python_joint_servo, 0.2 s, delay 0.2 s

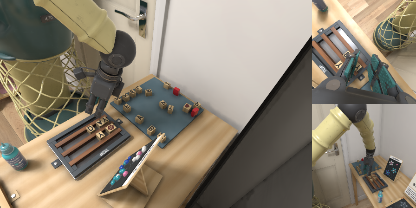R joints 135 14 27 109 -38 -61 15, 633 -135 80, -30 -16 -94, -47 88 0, 33. Torso joints 554. Camera 1002 -379 536, -37 60 -71, 79 61 10
arm.servo_j([2.353, 0.243, 0.469, 1.894, -0.655, -1.067, 0.253])
arm.gripper.move(0.033)
torso.move(0.554)

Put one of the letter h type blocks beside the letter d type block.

arm.servo_j([2.334, 0.148, 0.612, 1.966, -0.950, -1.062, -0.170])
